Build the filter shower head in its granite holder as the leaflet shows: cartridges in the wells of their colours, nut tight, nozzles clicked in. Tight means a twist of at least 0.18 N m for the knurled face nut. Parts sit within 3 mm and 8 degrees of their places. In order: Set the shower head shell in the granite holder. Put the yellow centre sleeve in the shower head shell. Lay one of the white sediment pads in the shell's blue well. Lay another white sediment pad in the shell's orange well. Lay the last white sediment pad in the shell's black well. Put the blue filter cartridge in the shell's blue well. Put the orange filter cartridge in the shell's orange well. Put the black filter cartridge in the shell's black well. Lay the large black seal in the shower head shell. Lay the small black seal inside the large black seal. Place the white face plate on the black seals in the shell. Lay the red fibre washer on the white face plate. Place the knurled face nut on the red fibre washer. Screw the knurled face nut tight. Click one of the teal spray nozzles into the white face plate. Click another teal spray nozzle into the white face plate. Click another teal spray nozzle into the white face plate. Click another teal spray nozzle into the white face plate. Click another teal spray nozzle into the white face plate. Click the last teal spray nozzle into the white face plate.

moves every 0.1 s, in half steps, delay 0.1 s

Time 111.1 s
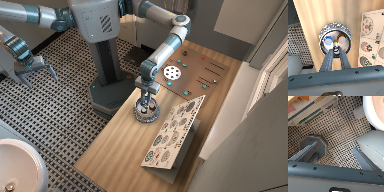C557 R356711410500600500406500466128e291622461 L498741393494599486588499452023e548668475

L500500503500500500500
L501500501
hold
hold
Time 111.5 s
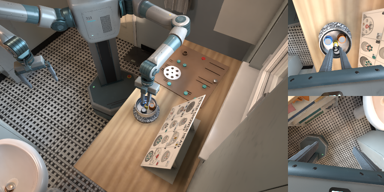C557 R356710410500600500406500466128e291622461 L497742393494599486588499452023e548668474

hold
hold
L503498506
L503498506
hold
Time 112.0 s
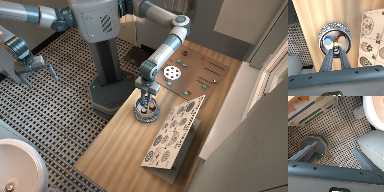C557 R356710410500600500406500466128e291622461 L498742393494599486588499452023e548668474

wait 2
L504500507
L506504511499498499500
L504512510
L501520504
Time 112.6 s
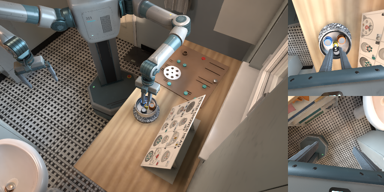C557 R356710410500600500406500466128e291622461 L498742394494599486588499453023e549668475

L500528500
L499532499
L499528499
L499520499
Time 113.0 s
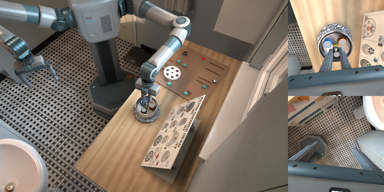C557 R356710410500600500406500466128e291622461 L498747394495599486588498453023e549671474

L500510500
hold
hold
hold
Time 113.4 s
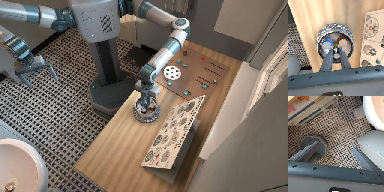C557 R356710410500600500406500466128e291622461 L498750394495599486588498453023e549672474

L500498503500500500515
L500498503500500500509
hold
hold
hold
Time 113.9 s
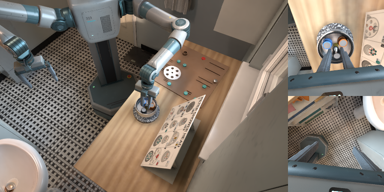C557 R356710410500600500406500466128e291622461 L498750394495599486588498453032e548672474

hold
L501486501
L503466503
L503438506
L507412513
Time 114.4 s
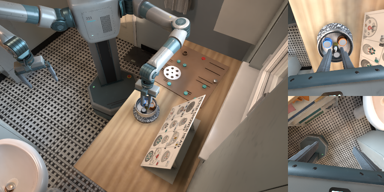C557 R356711410500600500406500466128e291622461 L498747394495599486588498453032e548671474

L520414534e520452528
L540444565501500501500e544466552
L559480591504500501500
L569508604506500500500
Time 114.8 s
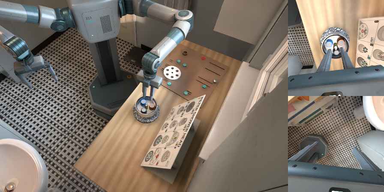C557 R356711410500600500406500466128e291622461 L502734401495599486588498453032e552664479

L569524607506500500500
L566532607508500500500
L566534607508500500540
L566536607511500500540
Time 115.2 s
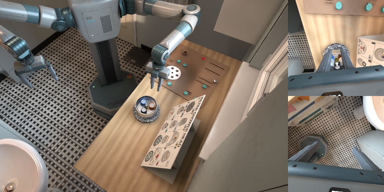C557 R357710410500600500406500466128e291622461 L514738419495599489588500453033e565665495

L566536607511500500540e548518586
L565536608511500500540e542514586
L566534607511500500540
L566534607510502498515
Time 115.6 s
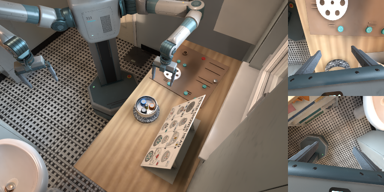C557 R357710410500600500406500466128e291622461 L526745438495600495588502453126e574669511

L565534605508500500500
L565534605508500500500
L563536604508500500500
L561538598
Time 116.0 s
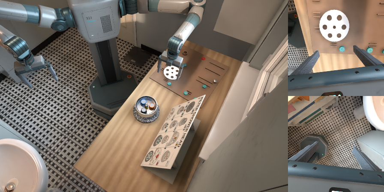C557 R357710410500600500406500466128e291622460 L538751457495600500588504453128e581673529

L551538586506500500500
L539536566
L523528542
hold
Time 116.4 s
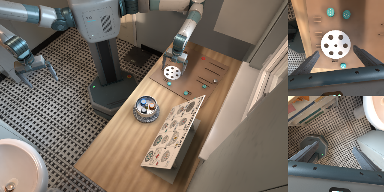C557 R357710410500600500406500466128e291622460 L547758471495600502588506453128e583677545

L504504507501500499500
hold
hold
L499498501
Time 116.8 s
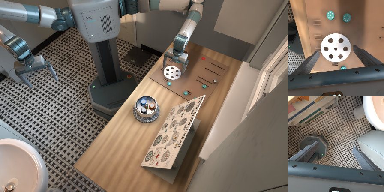C557 R357710410500600500406500466128e291622460 L548760472495600503588506453128e584678548

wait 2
L497500500
hold
L497498500
hold
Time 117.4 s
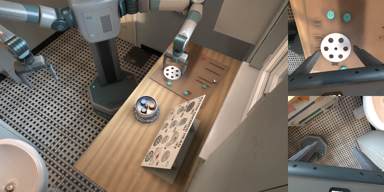C557 R357710410500600500406500466128e291622460 L547760472495600503588506453128e584678547

hold
L497506503
L499516504e500498497
L499526504
L497526503
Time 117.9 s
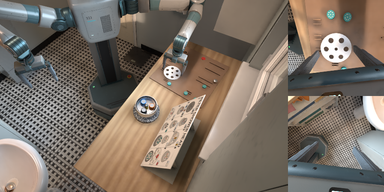C557 R357710410500600500406500466128e291622460 L547762472495600503588506453128e584678547

L497524503
L499518501
hold
L499504501
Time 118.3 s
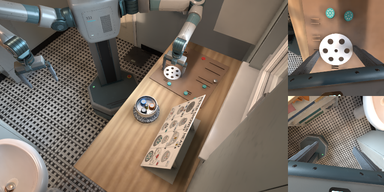C557 R357710410500600500406500466128e291622460 L547766472495600503588506453128e583679546

hold
L499498501500500500482
L499498501
hold
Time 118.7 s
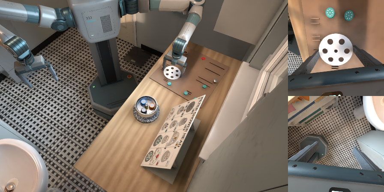C557 R357710410500600500406500466128e291622460 L547766472495600503588506453125e584679546

hold
L499496501
L496484499
L493470493
L487456482
L483450475
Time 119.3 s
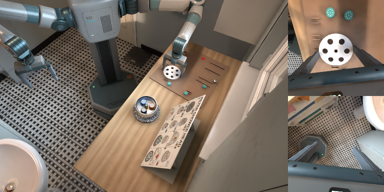C557 R357710410500600500406500466128e291622460 L547764472495600503588506453125e583679546

L480450472
L481458476
L489474486
L494486494
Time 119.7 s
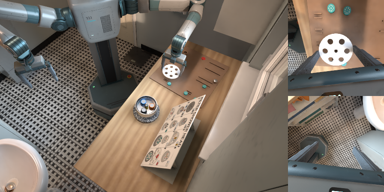C557 R357710410500600500406500466128e291622460 L544756467495600503588506453125e583676541

hold
hold
hold
L488492483500502500500
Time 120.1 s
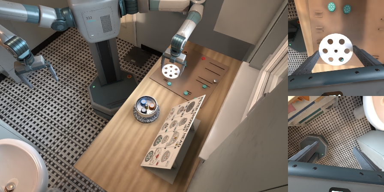C557 R357710410500600500406500466128e291622460 L543755466495600503588506453125e583676540

L475488462500504500500
L458480437499508499500e485482421
L448476421499510499500e476476401
L439472407497512497500e469472391
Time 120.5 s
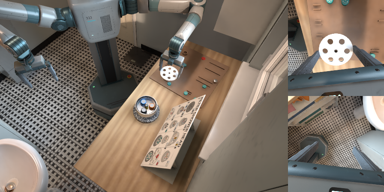C557 R357710410500600500406500466128e291622460 L538753458495600503587506450125e582674533

L437470402497514497500
L434468399496516499500
L434468399496518499500
L435470400496520499500
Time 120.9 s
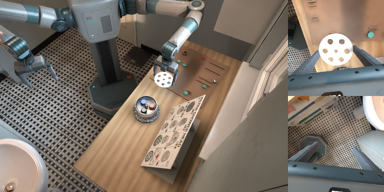C557 R357710410500600500406500466128e291622461 L527747440497600503582504443125e575670513

L435468400496520499500
L435468400496520499500
L434468399497520497500
L434470399497518497500e421480403
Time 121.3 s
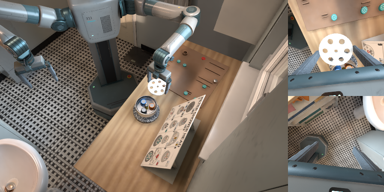C557 R357710410500600500406500466128e291622461 L516742422498600502574503433125e565667494

L435474400497516497500
L438480403496514499500
L442490410496512499500
L454506430496508499500
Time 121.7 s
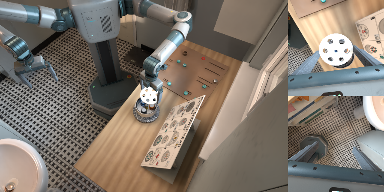C557 R356710410500600500406500466128e291622461 L504738404499600501567501426125e551664477

L470520451496506499500
L486522475
L497516492
hold
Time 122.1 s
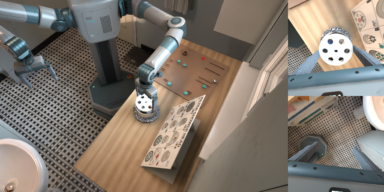C557 R356711410500600500406500466128e291622461 L498741395500600500564500423125e542667469

hold
hold
hold
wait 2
L503498506
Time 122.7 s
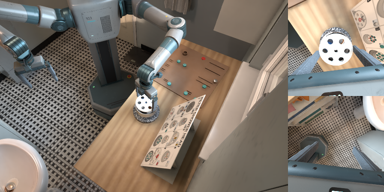C557 R356710410500600500406500466128e291622461 L498742395500600499564500423125e542667469

hold
hold
hold
L501498501503500500500
L503500503
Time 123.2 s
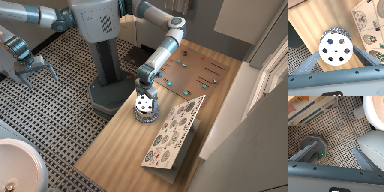C557 R356710410500600500406500466128e291622461 L499742395500600499564500423125e542667469

L501508504
L501516504
L500522503
L500524503
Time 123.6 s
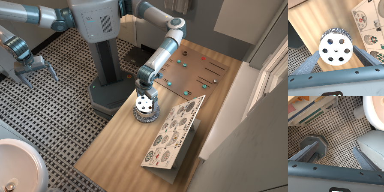C557 R356710410500600500406500466128e291622461 L499744395500600501564501423125e541668469

L500522503
L501516501
L501508501
hold
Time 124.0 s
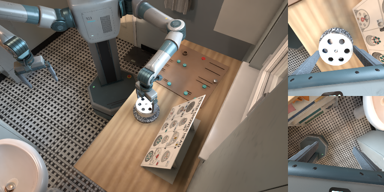C557 R356710410500600500406500466128e291622461 L499748395500600501564501423125e541670468

hold
L501498504500500500514
hold
L503496506
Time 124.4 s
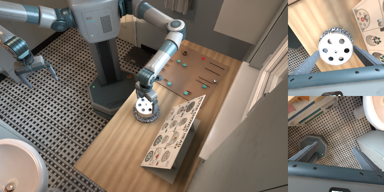C557 R356710410500600500406500466128e291622461 L499748395500600501564500423128e541671468

L509480511
L519464521
L543462545
L567474568
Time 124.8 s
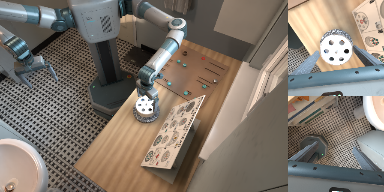C557 R356711410500600500406500466128e291622461 L501744397500600501564500423128e543669470

L584490585
L592500592
L594508595e577504590
L593512596501500501460e573506594
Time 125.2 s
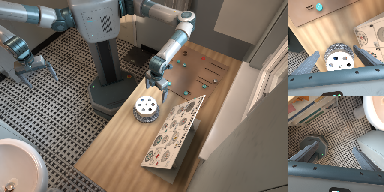C557 R357710410500600500406500466128e291622461 L515743412500600500564500423128e557668483

L592512595501500501460e568508597
L592512595501500501460e562512600
L593512594500500500460e556514603
L592512595500500500460e551512605
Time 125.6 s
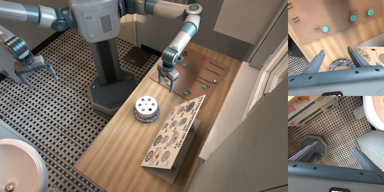C557 R356710410500600500406500466128e291622461 L532745428500600500564500423070e570669501

L592512595500500500486
L592512595
L593512594
L593512594
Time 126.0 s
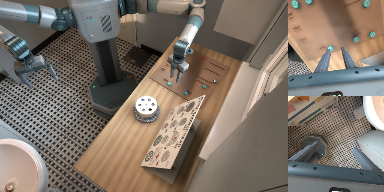C557 R357710410500600500406500466128e291622460 L549748445500600499564500423041e579671522

L592512595
L592512595
L592512595
L592512595
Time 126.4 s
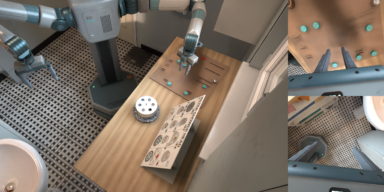C557 R357710410500600500406500466128e291622460 L565750462500600499564500423041e583675543

L592512595
L592512595
L590512594
L590512594
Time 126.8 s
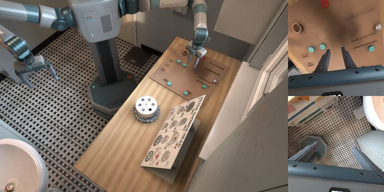C557 R357710410500600500406500466128e291622460 L582753479499600500564500423041e583679562

L590512594
L592512592
L589514589
L582516585
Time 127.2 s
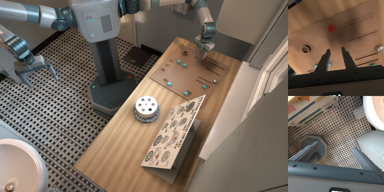C557 R357710410500600500406500466128e291622460 L598755495499600500564500423041e581681577

L567520571
L549522553
L527516529
hold
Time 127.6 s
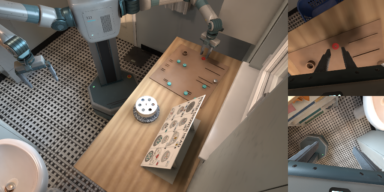C557 R357710410500600500406500466128e291622460 L610759507499600500564500423041e579682585

hold
hold
hold
hold
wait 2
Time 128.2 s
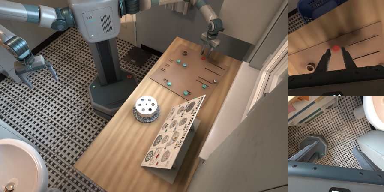C557 R357710410500600500406500466128e291622460 L611760508500600500564500423041e579682586

L496496499
hold
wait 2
L499508501
L499520504
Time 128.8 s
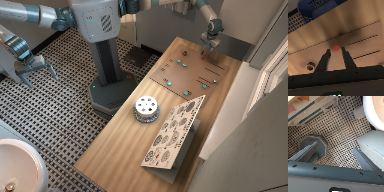C557 R357710410500600500406500466128e291622460 L610760507500600500564500423041e579682586

L499530504
L500534503
L499528501
L499522501
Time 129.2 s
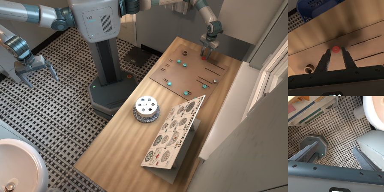C557 R357710410500600500406500466128e291622460 L611765508500600500564500423041e579682585

hold
L499504501
hold
L499500501500502500478
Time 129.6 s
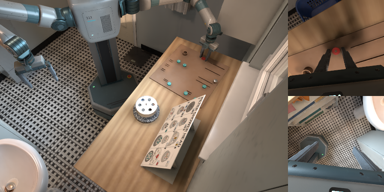C557 R357710410500600500406500466128e291622460 L611768508500600500564500423041e579683585

hold
hold
hold
L496492501
L493478499
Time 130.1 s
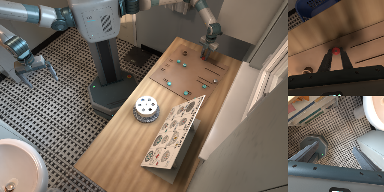C557 R357710410500600500406500466128e291622460 L611768507500600500564500423029e579683584

L489460492
L479446482
L473444476
L471448475
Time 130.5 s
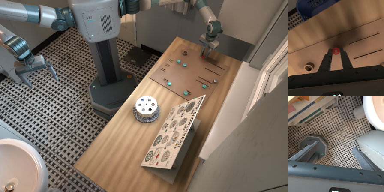C557 R357710410500600500406500466128e291622460 L608761505500600500564500423029e579682585

L480462483
L489478492
hold
hold
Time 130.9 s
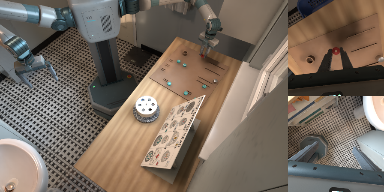C557 R357710410500600500406500466128e291622460 L605755502500600500563500423029e579682583

L499498501
hold
L489496492
L473494476
L450490454
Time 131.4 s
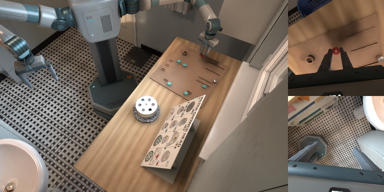C557 R357710410500600500406500466128e291622460 L605755501500600500564500423029e579682583

L431488433
L417486419
L410486412500500500500
Re503500497 L406484411e513488415
